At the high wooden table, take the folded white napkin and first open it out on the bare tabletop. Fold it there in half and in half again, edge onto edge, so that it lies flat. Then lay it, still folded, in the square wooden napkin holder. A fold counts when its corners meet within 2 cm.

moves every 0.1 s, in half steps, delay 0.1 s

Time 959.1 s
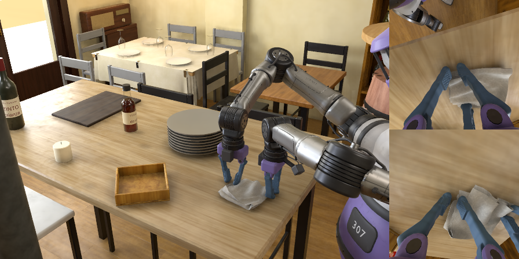C525 R523674514500600499584500446014e566599579 L551674495500600500443500418014e569604418

L500484500500500500503
L498464496
L494450474
L491448449500498500500
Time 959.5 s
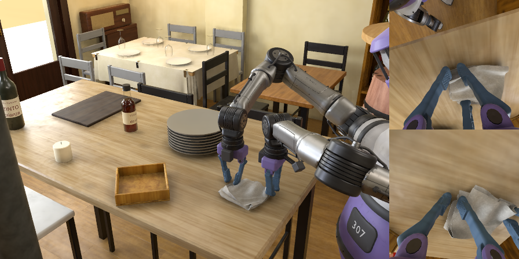C525 R523674514501600499584499446014e566599579 L551670495500600500443500418017e570602418

R499506494 L486460429500494500500
R497506486 L484472417499494498500e504476425
R494506474501498502500 L482476413499496498500
R492506466501496502500 L481478411499494498500
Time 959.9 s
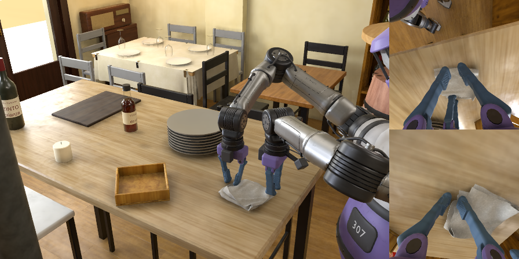C525 R523674513501600499584499446014e565599578 L548661480500600501446500416017e570596403

R491506464500496500500 L484480412497494499500
R490506465500496500500 L484480417498496501500
R490506465500496500500 L485482432500496500500
R491506462500496500500 L490488452e513492463
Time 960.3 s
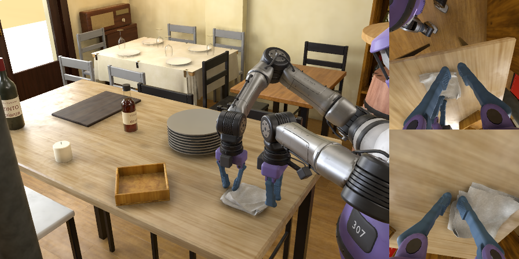C525 R521674505500600500586500449014e561597571 L545656461500600500449500414017e572594386

R491506462500496500500 L494494474
R491506467500496500500
R491506473
R494502478498498501500
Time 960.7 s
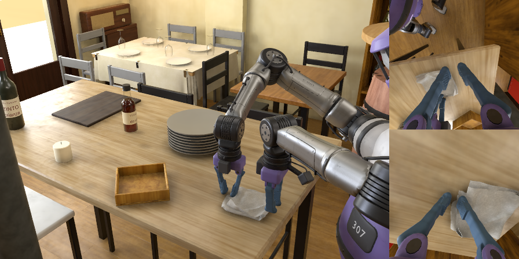C525 R519674497501600500587500451014e557596564 L543654454500600501450500413017e574593380

R495486489 L497502504
R494466501 L497502508
R488446517500502500500 L494506521
R483438535500506500500 L490510534500502500500
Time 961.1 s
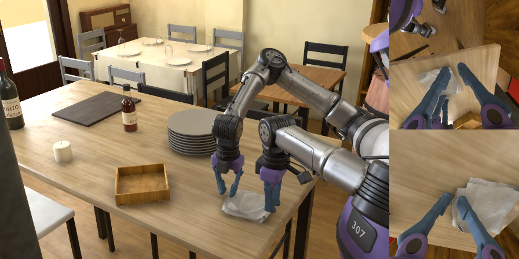C525 R518670495500600500588500452014e556594562 L543655455500600500450500413017e574593381

R477448553500510500500e522498536 L481514553500504500500
R473464569500512500500 L473518569500506500500
R472476571500510500500 L470520579500506500500
R475484563502508499500 L469516582501506502500
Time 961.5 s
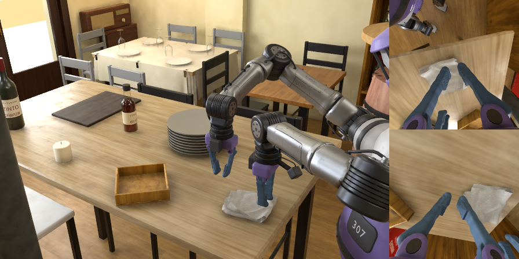C525 R513659506500600499584500446014e561593569 L539658466501600500448500415017e570596393

R477488553 L470512581501506502500
R479494548 L470510579
R483496537 L476510565501504502500
R490498525 L482506546
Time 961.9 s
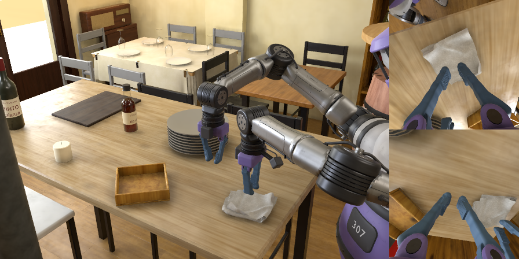C525 R508656519501600500582499443014e565595575 L532661484501600500444500417017e568603413

R496498511 L491502522
hold
R499500498
L498500501
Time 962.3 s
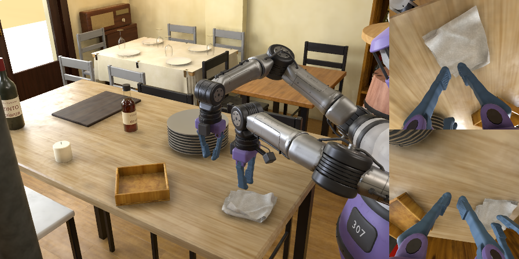C525 R507656522501600500582499443014e565595576 L530661491500600500443500418017e569606420

hold
R500500500
L500504500500498500500
L497522508501490502500
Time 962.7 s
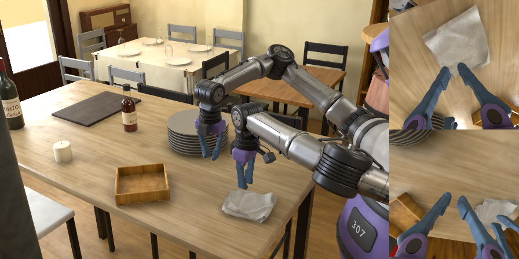C525 R506656522500600500582500443014e565595576 L530661491500600500443500418017e569606420

L495542518502480504500e502510513
L495548522504476505500e498516514
L495546522505476506500e494528505
L497534512e492528502
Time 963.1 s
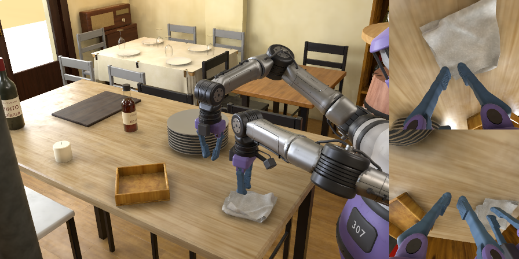C525 R506656522500600500582500443014e565596576 L529669494498600502454500411017e569608422

L499516503501496502500e495516498
L500506500e497506499
L501504502
L500504500
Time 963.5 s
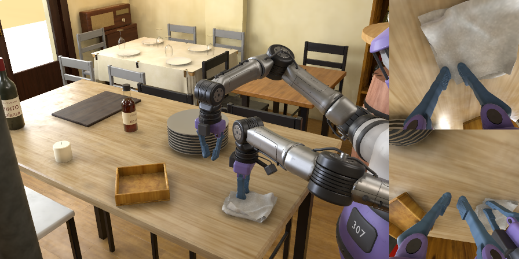C525 R506656522500600500582500443014e565596576 L529674496496600503460501408017e568612423

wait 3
L500504500500500500492
L500504500500500500492
L500504500500500500492
L501502502500502500495
